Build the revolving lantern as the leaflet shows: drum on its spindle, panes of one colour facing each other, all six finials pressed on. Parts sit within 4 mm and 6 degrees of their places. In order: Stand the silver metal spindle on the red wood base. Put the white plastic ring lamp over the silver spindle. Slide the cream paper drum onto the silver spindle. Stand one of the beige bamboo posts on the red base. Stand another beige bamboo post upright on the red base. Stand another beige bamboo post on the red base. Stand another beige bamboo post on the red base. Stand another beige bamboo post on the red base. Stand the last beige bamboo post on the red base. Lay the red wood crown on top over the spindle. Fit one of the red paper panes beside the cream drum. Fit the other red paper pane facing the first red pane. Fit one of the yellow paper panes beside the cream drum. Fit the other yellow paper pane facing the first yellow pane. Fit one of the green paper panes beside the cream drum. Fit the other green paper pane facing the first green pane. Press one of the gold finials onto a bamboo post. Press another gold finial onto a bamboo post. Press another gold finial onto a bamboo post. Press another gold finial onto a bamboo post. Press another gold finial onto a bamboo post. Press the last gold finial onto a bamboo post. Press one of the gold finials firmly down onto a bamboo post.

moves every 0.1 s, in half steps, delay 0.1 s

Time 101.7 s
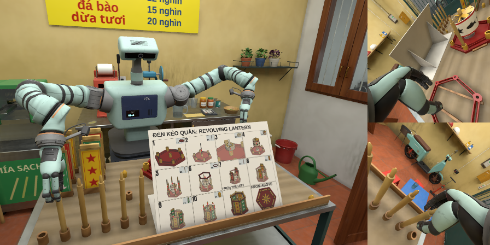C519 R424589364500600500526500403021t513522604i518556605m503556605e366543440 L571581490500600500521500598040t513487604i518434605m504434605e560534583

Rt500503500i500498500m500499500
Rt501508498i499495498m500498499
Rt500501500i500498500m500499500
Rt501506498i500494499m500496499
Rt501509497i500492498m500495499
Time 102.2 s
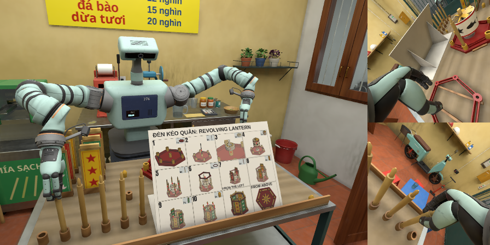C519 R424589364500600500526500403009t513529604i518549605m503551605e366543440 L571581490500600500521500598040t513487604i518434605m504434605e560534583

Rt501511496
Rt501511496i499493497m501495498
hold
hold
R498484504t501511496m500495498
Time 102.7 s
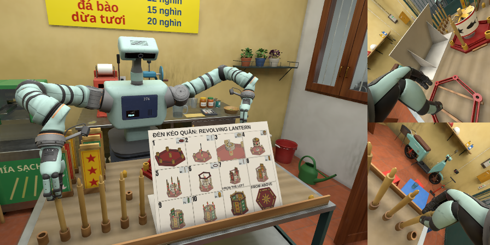C519 R424589364500600500526500403006t513530604i518547604m504550605e366543440 L571581490500600500521500598040t513487604i518434605m504434605e560534583

R500470503t501512496
R501456504m500494498
R501448512500498500500i500493498
R508450531498496501500
R517460552500494500500
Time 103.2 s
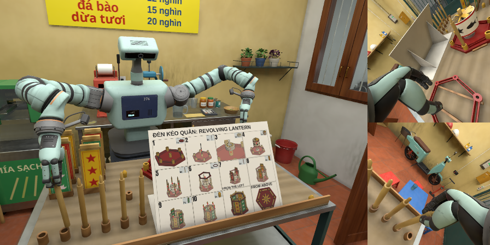C519 R426577368500600499528499404005t514531603i518547605m503550606e365538442 L571582490500600500521500598040t513487604i518434605m504434605e559534583

R525472566500492500500
R532480576500490500500
R531478578503490500500
R530476577503490500500
R535480573502490499500
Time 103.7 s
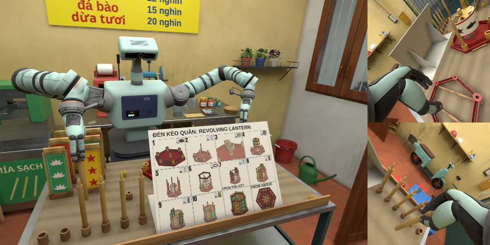C519 R434571389500600499536499407005t514531603i518546605m503550606e360532446 L571581490500600500521500598040t513487604i518434605m504434605e560534583

R540486570502490499500
R551488565503488500500
R559490559503486500500
R565492554500486500500
R568496555500488500500
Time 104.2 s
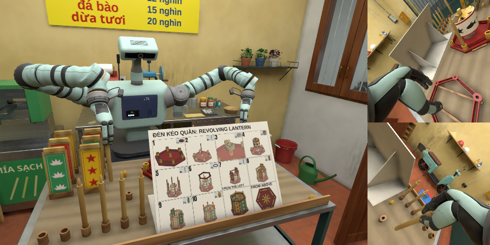C519 R450569406499600499547500412005t514531603i518546605m503550606e365529446 L571582490500600500521500598040t513487604i518434605m504434605e560534583

R567498556502488499500t500511496m501493496
R564500555502486499500
R564498555500486500500
R565494554499488498500
R568496547500488497500
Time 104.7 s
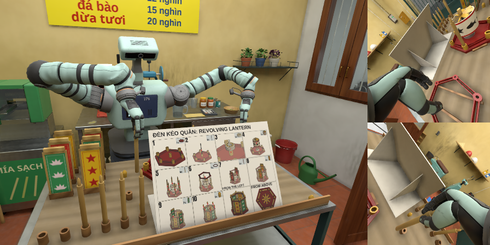C519 R469569421499600499557500418005t513531604i518546605m504550605e379526444 L571581490500600500521500598040t513487604i518434605m504434605e560534583

R570500544502490499500
R569500542500490500500
R569500539499490498500
R570500536500490497500
R570498536502490499500
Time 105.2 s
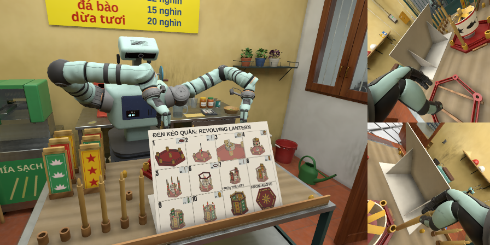C519 R488570431499600500564500423005t513531604i518546605m504550605e397525444 L571582490500600500521500598040t513487604i518434605m504434605e560534583

R571498535499490498500
R570502534499490498500
R555506529499492498500
R538512522499494498500
R518520512
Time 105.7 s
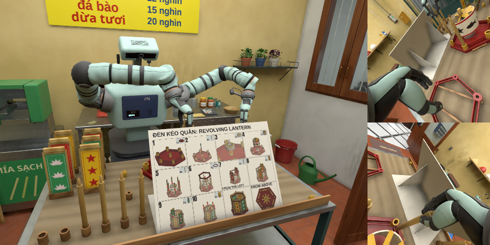C519 R505572440499600500570500429005t513531603i518546605m504550605e413527448 L571582490500600500521500598040t513487604i518434605m504434605e560534583

R505522504
R498512501
hold
hold
hold
R497496500499500498500
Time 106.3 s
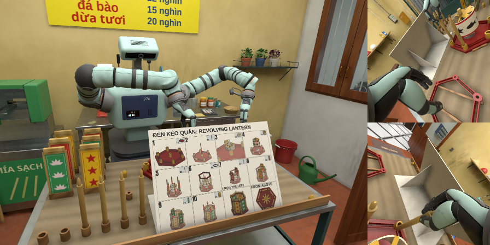C519 R506576440499600500570500429004t513531604i518546605m504550605e415528447 L571582490500600500521500598040t513487604i518434605m504434605e560534583

R500496497
R504498495496500498500
R504500495495500496500
R503500498
R502498499496500498500
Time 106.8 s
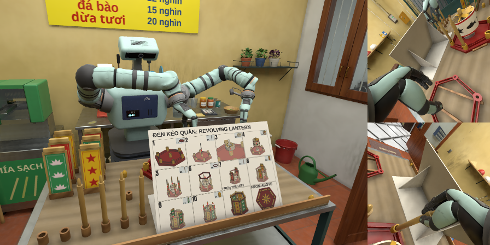C519 R508576438502600497570496429004t513531603i518546605m504550605e415529447 L571582490500600500521500598040t513487604i518434605m504434605e560534583

R500496500
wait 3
R497498502
Rt499510497
R498498504
R496498505
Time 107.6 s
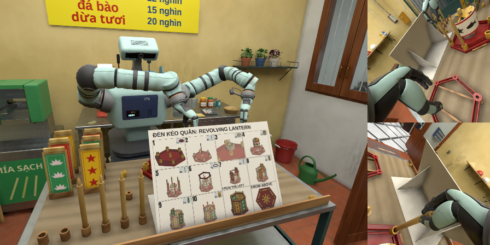C519 R508576438502600496570495429005t513530604i518545605m504550605e416529448 L571582490500600500521500598040t513487604i518434605m504434605e560534583

R495498503
R496500501t500513496i499495498m500492497
R496502501
R497502502
R497502502t500511496
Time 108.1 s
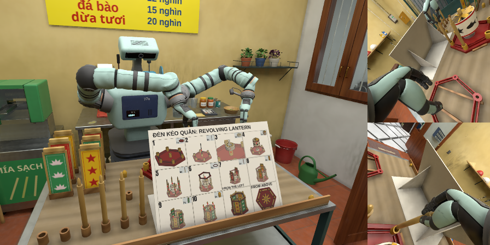C519 R508577439502600496570495429004t512531604i518545604m503550605e416529447 L571582490500600500521500598040t513487604i518434605m504434605e560534583

R497502502t500509497i499496499
R497504502t500508497i499497499m501493497
R496506501t500507498i499498499
R496506501t500507498i500498499
R498496501t500507498
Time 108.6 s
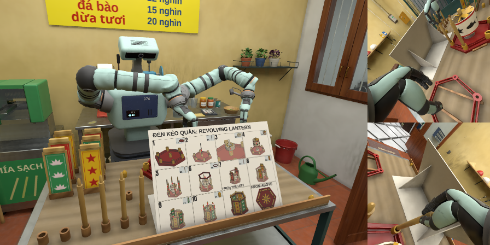C519 R508579439502600495570495429005t513530604i517545604m503549605e415530447 L571581490500600500521500598040t513487604i518434605m504434605e560534583

R497496500t500508497
R497498500
hold
hold
hold
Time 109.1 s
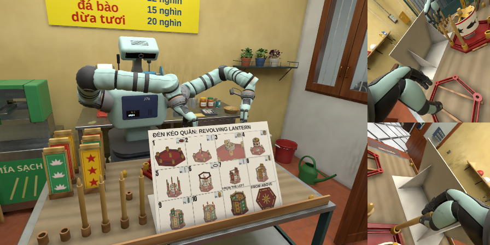C519 R508578439502600496570495429005t513530604i518545604m503549605e416530447 L571582490500600500521500598040t513487604i518434605m504434605e560534583

Rt500510497m500493497
R496496501t500512496i500496499m500492497
R496494501501500502500
R498494501501500504500
R501494502501498504500t499510497i499497499
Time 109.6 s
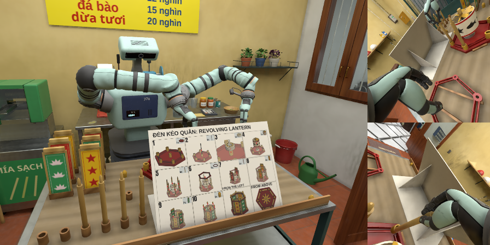C519 R508578439500600496570497429004t513531604i518544604m503549605e416529448 L571582490500600500521500598040t513487604i518434605m504434605e560534583

R500496503501500504500t499508497i499498499
Rt499507498i499499500m501493497
R497498500t499506498i500500499
R497500500m501494497
Rt499506499i500501500
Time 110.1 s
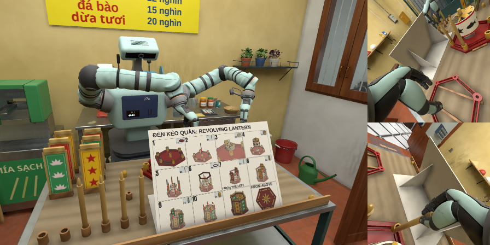C519 R508578439498600496570499429005t513530604i518545604m503549605e417529448 L571582490500600500521500598040t513487604i518434605m504434605e560534583

R498502501t499508498i500499500
R497504502t500510497i500498500m501493497
R496508501t499509497
R497496500t499506498i500499500m501494498
hold
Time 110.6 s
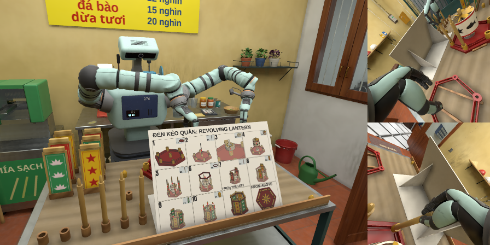C519 R508578439498600496570499429004t513530604i518545605m503550605e417529448 L571582490500600500521500598040t513487604i518434605m504434605e560534583

hold
Rm500493497
hold
hold
Rt499505498i500500499m501494497
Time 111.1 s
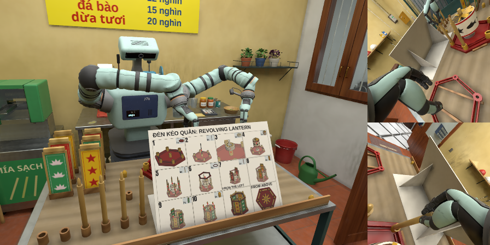C519 R508578439498600496570499429005t513530604i518545605m503550606e417529448 L571581490500600500521500598040t513487604i518434605m504434605e560534583

R496494501t499504499i500501500m501495498
R497492502497500500500t499502499i500502500m500496498
R496494505t499505498i500501500m500495498
R496496505496500501500t499506498i500499500
R496494505494500502500i500497499m500496498
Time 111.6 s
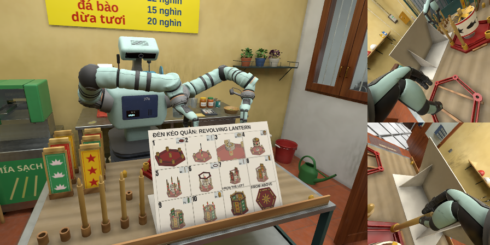C519 R508578439498600494570497429006t513529604i518546605m503549605e417528449 L571582490500600500521500598040t513487604i518434605m504434605e560534583

R498494504494500502500
R498496504494500502500t499507498m500495498
R497496502496500501500t500508497i499498499
R497496502497500500500t500509497m501494498
R497496502497500500500
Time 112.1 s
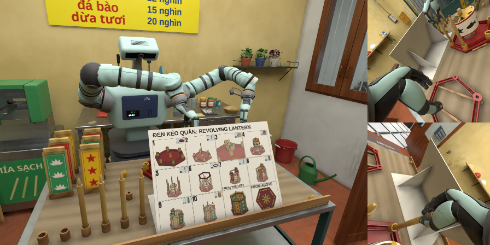C519 R508577439497599489570494429004t513530604i517545604m503550606e418527450 L571582490500600500521500598040t513487604i518434605m504434605e560534583

Ri500497499m501493497
Rt499509497
hold
hold
R499498498t499510497
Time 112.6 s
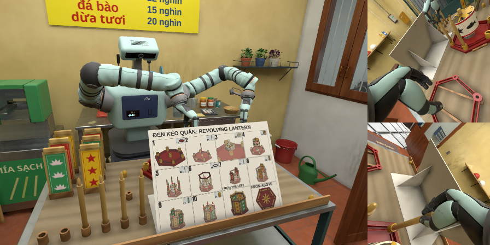C519 R508577439497599489571494429004t513530604i518544604m503550606e418527450 L571582490500600500521500598040t513487604i518434605m504434605e560534583

R499498496
R497498495
R497498495
Rt499509497
hold
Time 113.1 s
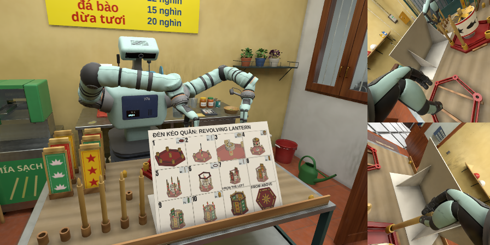C519 R508578438497599489571494429004t513531604i518544604m503550606e418527450 L571582490500600500521500598040t513487604i518434605m504434605e560534583

Ri500498499
Rt499508497
hold
Rm501492496
R495498503t499510497
R495500503
Rt499512496i499497499m500492496
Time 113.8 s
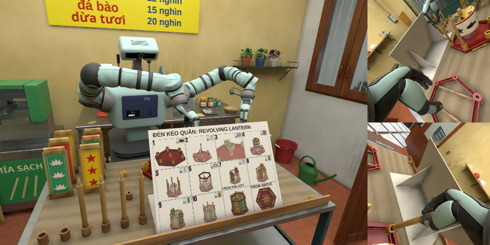C519 R508578438497599489570494429004t513530604i518544604m504550605e418527450 L571582490500600500521500598040t513487604i518434605m504434605e560534583

R496502501
R496504501t499511496
R496504501i500498499
R497502502t499509497i500498500
R498506504
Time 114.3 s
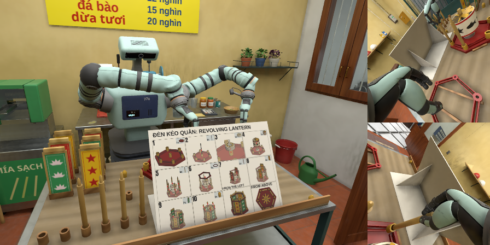C519 R508579438497599489570494429003t513531604i517544604m503550605e418528449 L571581490500600500521500598040t513487604i518434605m504434605e560534583

R497498500
hold
hold
hold
hold
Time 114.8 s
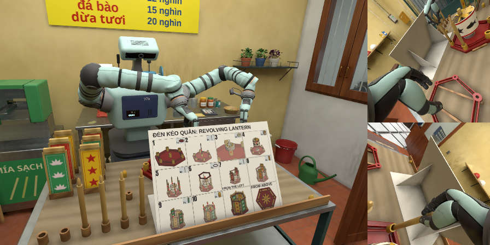C519 R508579438497599489571494429004t513531604i518544604m503550605e418528449 L571582490500600500521500598040t513487604i518434605m504434605e560534583

hold
R498494501
R498492501t498507498i500500499
R500494503m501493497
R499494506t498506498i500501500
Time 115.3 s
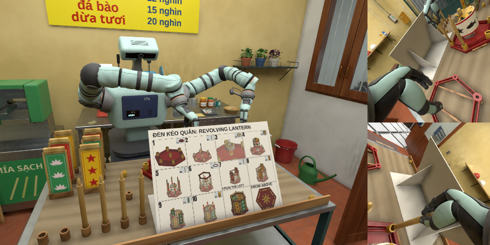C519 R508578438497599489571494429004t513530604i518544604m503550605e418528450 L571582490500600500521500598040t513487604i518434605m504434605e560534583

Rt499508497
R496496505t498506498i500501501m500494498
R496498505
hold
R497496502
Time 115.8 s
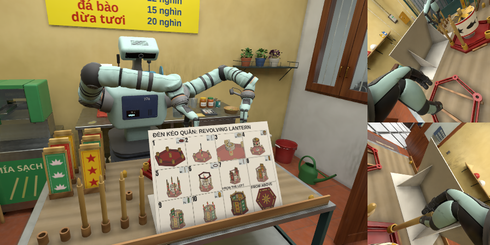C519 R508578439497599489571494429005t512530604i518546605m503550606e419527450 L571582490500600500521500598040t513487604i518434605m504434605e560534583

hold
Rt499504499m501494498
Rm501495498
hold
Rt499504499
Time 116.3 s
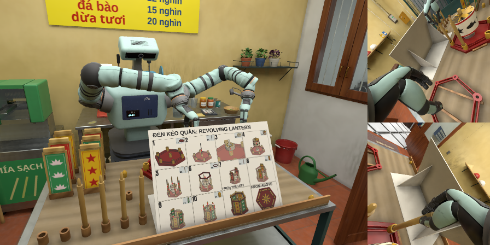C519 R508578439497599489571494429006t512529604i518546605m503550606e419527450 L571582490500600500521500598040t513487604i518434605m504434605e560534583

Ri500501500m500496498
hold
Rt500504499i500499500
R497498502
hold
